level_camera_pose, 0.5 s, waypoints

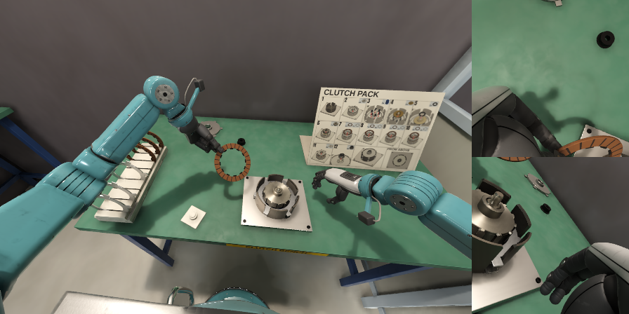R 283 478 283, -5 99 10, -43 -11 89, 40, tips 15 19 124, 23 74 125, 7 74 125. L -52 372 370, 79 52 -31, 39 -83 -40, 0, tips 14 -42 124, 16 -55 125, 6 -45 63. Base. Camera 545, 0 74 68, 100 0 0
R571619321495599510457489589040t500500500i500500500m500500500 L487593343579552469539417460000t500500500i500500500m500500500 B500500500

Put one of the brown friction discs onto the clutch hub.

R571619321495599511457488589040 L511593329593530480528404492000t503487496i502513495
